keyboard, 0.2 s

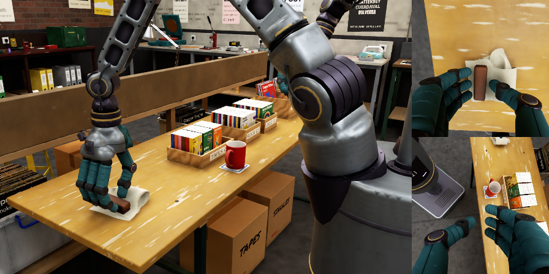R 347 282 1367, -40 89 -22, -75 -18 64, 25, tips 0 -28 232, 37 25 235, 0 25 234, -37 25 235. L -281 533 970, 0 100 0, 50 0 87, 46, tips 0 39 232, 37 -36 235, 0 -36 235, -37 -36 235. Camera 580, 0 33 94, 100 -1 0

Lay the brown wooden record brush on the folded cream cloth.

L> r19 s1
